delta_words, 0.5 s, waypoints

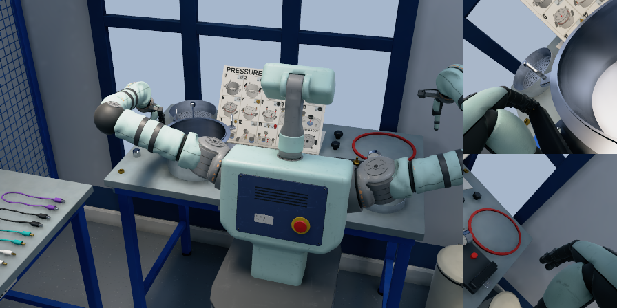R 624 779 1469, 0 100 0, 29 0 96, 81, tips 13 -10 103, 18 89 104, 3 90 105. L -280 930 1722, 0 100 0, -28 0 -96, 81, tips 13 15 101, 18 -90 104, 4 -89 105. Base. Camera 1924, -1 52 85, 100 1 0

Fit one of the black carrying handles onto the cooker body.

R right 0 tipaway 0 L right 1 down 13 away 1 close 3t499491502i500511503m500505500 B500501501
